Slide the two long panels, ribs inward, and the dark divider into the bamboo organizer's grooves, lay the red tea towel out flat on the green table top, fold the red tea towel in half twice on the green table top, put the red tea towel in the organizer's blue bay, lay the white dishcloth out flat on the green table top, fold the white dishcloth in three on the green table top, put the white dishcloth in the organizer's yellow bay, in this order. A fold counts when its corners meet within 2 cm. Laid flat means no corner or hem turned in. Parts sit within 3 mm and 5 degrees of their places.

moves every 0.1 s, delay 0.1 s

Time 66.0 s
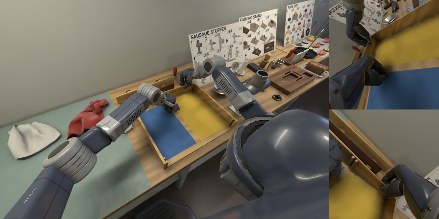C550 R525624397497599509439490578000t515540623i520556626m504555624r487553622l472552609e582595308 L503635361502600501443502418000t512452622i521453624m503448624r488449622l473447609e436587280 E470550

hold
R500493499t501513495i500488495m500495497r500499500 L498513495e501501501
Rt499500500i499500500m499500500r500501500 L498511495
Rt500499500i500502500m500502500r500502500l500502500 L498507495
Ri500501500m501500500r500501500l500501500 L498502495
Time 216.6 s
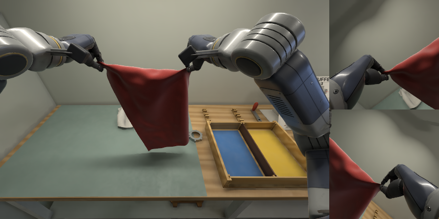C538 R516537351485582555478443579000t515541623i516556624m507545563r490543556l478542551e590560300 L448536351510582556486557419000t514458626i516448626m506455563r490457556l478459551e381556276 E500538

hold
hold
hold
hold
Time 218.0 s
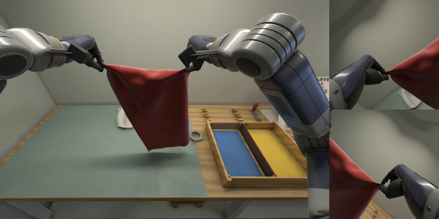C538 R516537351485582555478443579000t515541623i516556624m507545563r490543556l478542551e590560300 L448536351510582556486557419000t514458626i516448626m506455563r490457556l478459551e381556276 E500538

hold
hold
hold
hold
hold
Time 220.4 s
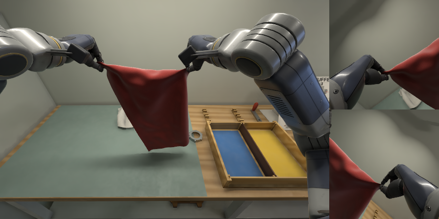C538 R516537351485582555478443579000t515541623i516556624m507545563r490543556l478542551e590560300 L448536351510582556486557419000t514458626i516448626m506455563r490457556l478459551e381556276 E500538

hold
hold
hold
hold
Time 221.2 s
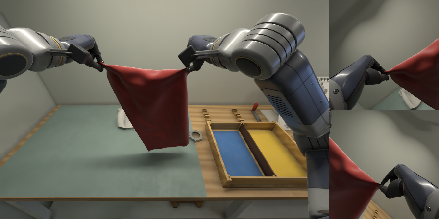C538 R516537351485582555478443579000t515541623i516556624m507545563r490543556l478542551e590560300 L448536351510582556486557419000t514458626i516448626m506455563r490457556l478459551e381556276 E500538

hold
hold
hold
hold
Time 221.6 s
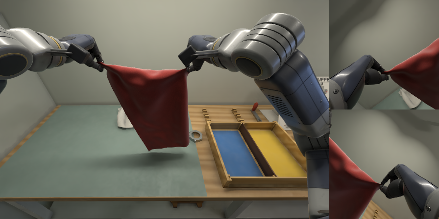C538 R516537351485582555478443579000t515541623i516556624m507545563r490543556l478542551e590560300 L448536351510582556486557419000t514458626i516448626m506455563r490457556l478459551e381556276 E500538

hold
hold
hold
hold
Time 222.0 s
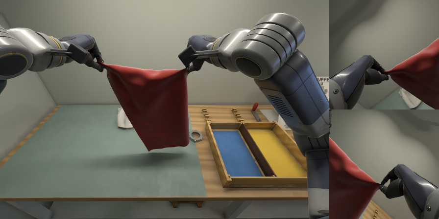C538 R516537351485582555478443579000t515541623i516556624m507545563r490543556l478542551e590560300 L448536351510582556486557419000t514458626i516448626m506455563r490457556l478459551e381556276 E500538

hold
hold
R499502498499500501500 L504497498
R498505498498499503500e501504499 L507493497501501500500
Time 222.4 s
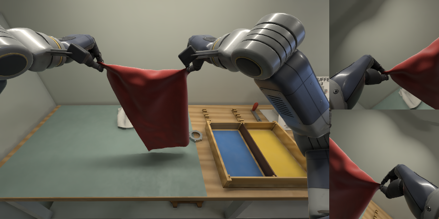C538 R516537351484582555479443579000t515541623i516556624m507545563r490543556l478542551e590560300 L448536350510582556486557419000t514458626i516448626m506455563r490457556l478459551e381556277 E500538

R496510498496497506500 L512488497502501500500
R495515498493495508500 L517484497502501500500
R495518497492494509500 L519482497502502500500e512488515
R495519497493494509500 L519480496e515493519
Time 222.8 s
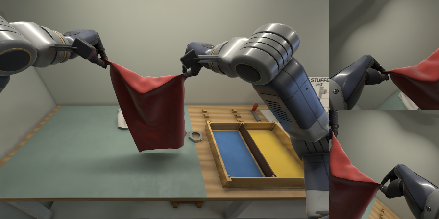C538 R513543350474584547479447582000t515541623i516556624m507545563r490543556l478542551e590568299 L454531350511581558484559421000t514458626i516448626m506455563r490457556l478459551e384552281 E500538

R495519497493494509500 L519481496502502499500i507535480
R494519497492494509500 L519480497502502499500e517492518
R493519497492495509500 L519479497502502500500e521493521
R492520497492495509500 L519480496502502500500e523495522
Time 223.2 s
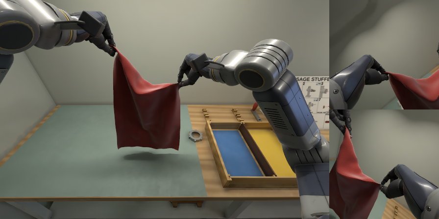C538 R510552349457584533479455587000t515541623i516556624m507545563r490543556l478542551e589579297 L463521349514579560482561423000t515458626i517448626m506455563r490457556l478459551e392547289 E500538

R493520497492494509500 L519480496502501499500e523494520
R493519498493494509500 L519480496502501500500
R493519498493495509500 L518481497502502500500e521491513
R493517497493495508500 L517482497502502499500e523496515
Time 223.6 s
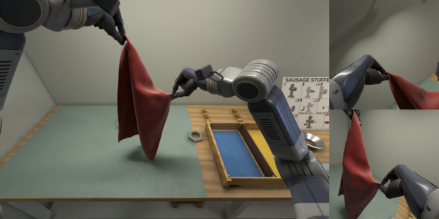C538 R506561348444581520477461589000t515541623i516556624m507545563r490543556l478542551e588591294 L470514348515578561481563425000t515458626i517448626m506455563r490457556l478459551e401544296 E500538

R495513498495496506500 L513487498
R497508499497498504500 L508492499501500500500
R499504499 L503496499
hold
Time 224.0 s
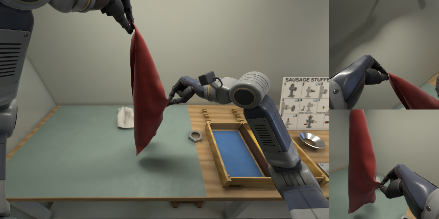C538 R504566347437577512476466591000t515541623i516556624m507545563r490543556l478542551e586596291 L475509348516577562480564426000t515458626i517448626m506455563r490457556l478459551e406541299 E500538

hold
hold
hold
Rt502521491i504478490
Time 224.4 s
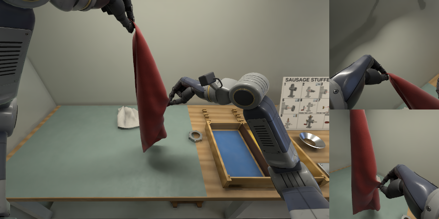C538 R504566347437577512476466591000t515541623i516556624m507545563r490543556l478542551e586596291 L475509348516577562480564426000t515458626i517448626m506455563r490457556l478459551e406542299 E500538

Rt502515494i503484493
R501500499t501513495i502485494 L500499498
R502501499500499500500t500504498i500494497m500500503r500500503l501498502
R502501499t500493501i500505500m500497506r500496505l500499504
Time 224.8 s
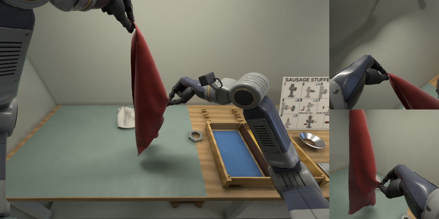C538 R504566347437577512476466591000t515540623i516556625m507545563r490543556l478542551e587596291 L475509348516577562480564426000t515458626i517448626m506455563r490457556l478459551e406542299 E500538

R502500499t500480502i499518501m500499510r500497509l501498508
R502500499t500486502i499511501
Rt500485501i499513501
R501500498t500490500i500508500m499500502r500500502l500500502
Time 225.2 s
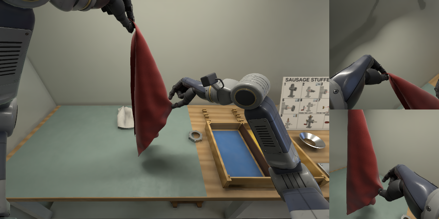C538 R505567347437577512475466591016t515525624i515569625m507543573r490540565l479539558e587596291 L475509348516577562480564426000t515458626i517448626m506455563r490457556l478459551e406542299 E500538

Rr500500501
Rt500496500m500500501
hold
hold
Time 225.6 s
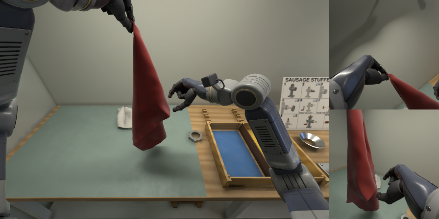C538 R505567347437577512475466591028t515517625i515576625m506543574r490540566l479539560e587597290 L475509348516577562480564426000t515458626i517448626m506455563r490457556l478459551e406541299 E500538

hold
hold
hold
R502500498499500502500
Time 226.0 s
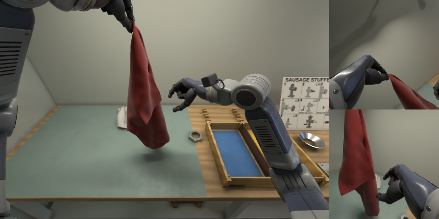C538 R505567347437577512475466591029t515516625i515577625m506543574r490540566l479539560e587597290 L475509348516577562480564426000t515458626i517448626m506455563r490457556l478459551e406542299 E500538

R505501498497500504500i500501500
R510503496495500506500
R514505495493500508500e505511487
R516506494491500509500
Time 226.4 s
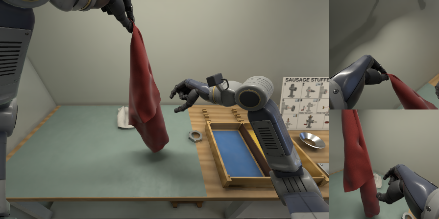C538 R508568346432573507477470593029t515516625i515577625m506543574r490540566l479539560e588601286 L475509348516577562480564426000t515458626i517448626m506455563r490457556l478459551e406541299 E500538

R517506494491499510500t500499500
R518506495491499511500
R518506496491499510500i500501500
R517507495490499510500
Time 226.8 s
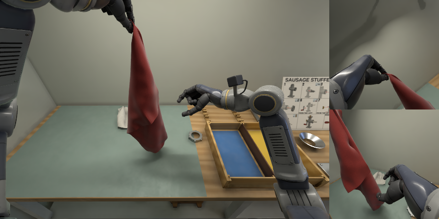C538 R515570344421561497481479596030t515516625i515577625m506543574r490540566l479539560e589607280 L475509348516577562480564426000t515458626i517448626m506455563r490457556l478459551e406542299 E500538

R517506495490500510500t500499500
R517507494491500510500
R517507494491499510500i500501500
R516507495491499510500
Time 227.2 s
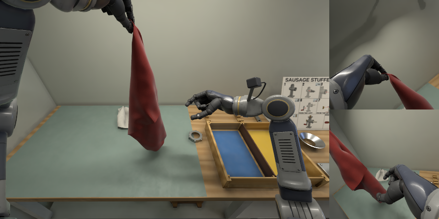C538 R523573341412547489483491598031t515515625i515578625m506543574r490540566l479539560e587613273 L475509348516577562480564426000t515458626i517448626m506455563r490457556l478459551e406542299 E500538

R515507495492499509500
R511504496494499506500
R507502498496500504500
hold
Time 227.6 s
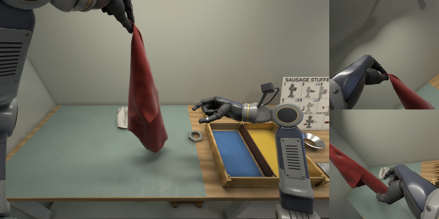C538 R528575340407534484482500598031t515515625i515579625m506543574r490540566l479539560e586616270 L475509348516577562480564426000t515458626i517448626m506455563r490457556l478459551e406542299 E500538

hold
hold
hold
hold
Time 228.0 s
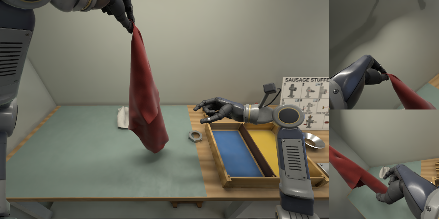C538 R529575340407534483482500598031t515515625i515579625m506543574r490540566l479539560e586616270 L475509348516577562480564426000t515458626i517448626m506455563r490457556l478459551e406542299 E500538

hold
R499499499
hold
hold
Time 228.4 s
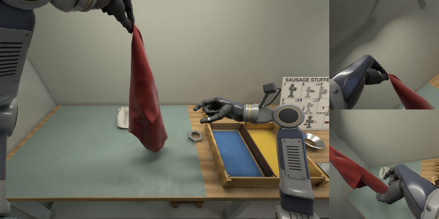C538 R528575340407534483482500598031t515515625i515579625m506543574r490540566l479539560e586616270 L475509348516577562480564426000t515458626i517448626m506455563r490457556l478459551e406542299 E500538

hold
hold
hold
hold
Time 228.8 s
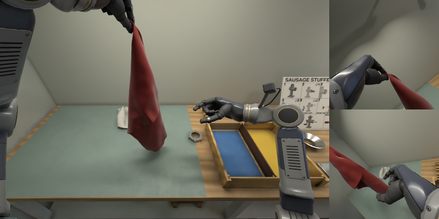C538 R528575340407534483482500598031t515515625i515579625m506543574r490540566l479539560e586616270 L475509348516577562480564426000t515458626i517448626m506455563r490457556l478459551e406542299 E500538

hold
hold
hold
hold
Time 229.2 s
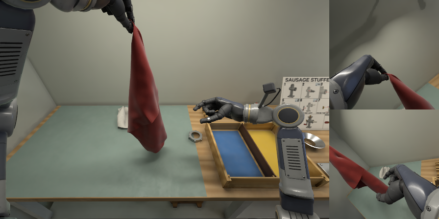C538 R528575340407534483482500598031t515515625i515579625m506543574r490540566l479539560e586616270 L475509348516577562480564426000t515458626i517448626m506455563r490457556l478459551e406542299 E500538

hold
hold
hold
hold
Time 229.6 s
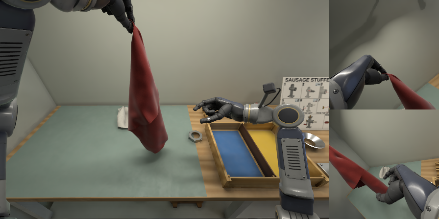C538 R528575340407534483482500598031t515515625i515579625m506543574r490540566l479539560e586616270 L475509348516577562480564426000t515458626i517448626m506455563r490457556l478459551e406542299 E500538

hold
hold
hold
hold
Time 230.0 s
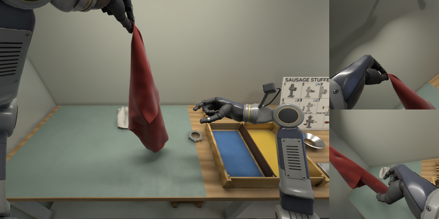C538 R528575340407534483482500598031t515515625i515579625m506543574r490540566l479539560e586616270 L475509348516577562480564426000t515458626i517448626m506455563r490457556l478459551e406542299 E500538

L500500499500502500500
R499499499500500501500 L501500499500505500500
R499498499 L501499501500508500500
R499497498499500502500 L501500502500510500500
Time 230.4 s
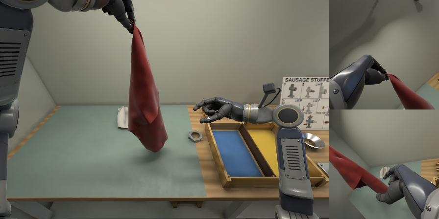C538 R528575340407533483482500598031t515515625i515579625m506543574r490540566l479539560e586616270 L476509348521577561475564427000t515458626i517448626m506455563r490457556l478459551e406544300 E500538

R499497498499500502500 L502500502500512500500
R498497499500500502500 L503499502500513500500
R498497499500500502500 L503499502500513500500
R498497499500500503500t500501500i500499500 L503499503500513500500
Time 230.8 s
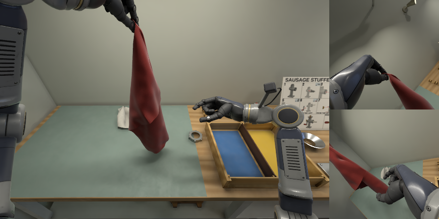C538 R528574340406530483482500598031t515515625i515579625m506543574r490540566l479539560e586617270 L478509350531577555461564433000t514458626i517448626m506455563r490457556l478459551e406550301 E500538

R498497499500500503500 L504499503500513500500
R499498498500500502500 L504500503500512500500
R499498498500500502500 L503499503500512500500
R499497499499500502500t500501500i500499500 L502499503500513500500
